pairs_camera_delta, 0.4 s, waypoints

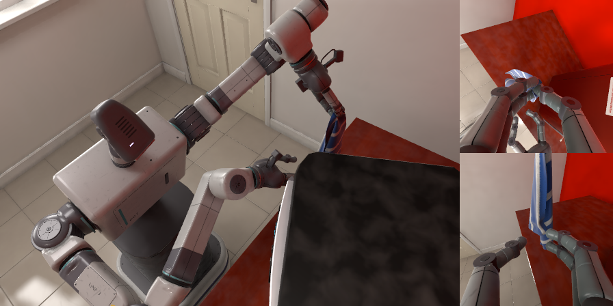R 190 35 933, 81 -17 56, 52 64 -57, 30, tips 0 -24 145, 12 23 147, -12 23 147. L 267 -105 828, 62 65 45, 14 47 -87, 0, tips 0 3 146, 12 -5 147, -12 -6 148. Camera 1868, -9 -62 -78

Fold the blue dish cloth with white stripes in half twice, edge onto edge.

R: position x=+0 y=+0 z=+0 grip=+1 thumb thumb_x=+0 thumb_y=+0 thumb_z=+0 index index_x=+0 index_y=+0 index_z=+0 middle middle_x=+0 middle_y=+0 middle_z=+0 | L: position x=-3 y=+1 z=-2 rotation rx=+4.8 ry=+8.7 rz=-7.4 thumb thumb_x=+0 thumb_y=-27 thumb_z=-17 index index_x=+0 index_y=+22 index_z=-12 middle middle_x=+0 middle_y=+24 middle_z=-14
